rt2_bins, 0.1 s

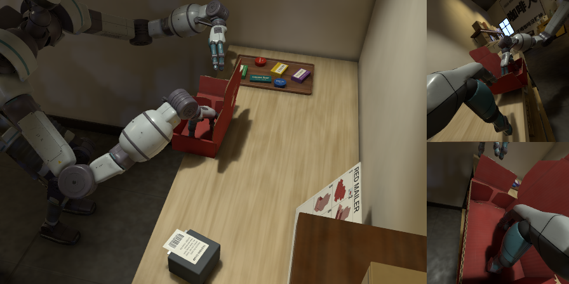R 768 -17 821, 1 0 -100, 53 85 1, 101, tips 21 -3 153, 29 118 155, 6 118 153. L 741 324 928, 14 -42 -90, -28 85 -44, 119, tips 22 12 152, 30 -129 154, 6 -128 155. Base. Camera 1090 -1298 1979, -16 72 -67, 97 23 2

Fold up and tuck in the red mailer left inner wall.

0 128 128 128 128 128 128 43 128 128 128 128 128 128 128 128 128 134 119 123 121 127 114 18 128 125 128 128 131 128 128 130 128 128 128 128
